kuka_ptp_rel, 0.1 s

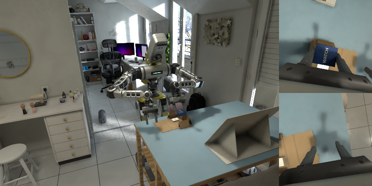R joints 68 52 -77 111 -122 81 58, 477 -214 64, 34 -2 -94, 3 -100 3, 64. L joints 74 17 -79 99 -131 93 78, 499 18 108, 46 2 -89, 4 -100 0, 66. Torso joints 421. Base. Camera 1531 -632 724, -89 28 -35, 32 94 -6

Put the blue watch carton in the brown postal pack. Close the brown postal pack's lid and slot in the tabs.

R: PTP_REL {A1 -0.03, A2 0.05, A3 0.01, A4 -0.05, A5 0.03, A6 -0.09, A7 -0.08}
L: PTP_REL {A1 0.01, A2 -0.33, A3 -0.07, A4 -0.38, A5 -0.06, A6 -0.06, A7 -0.02}
L: GRIP(59.6)
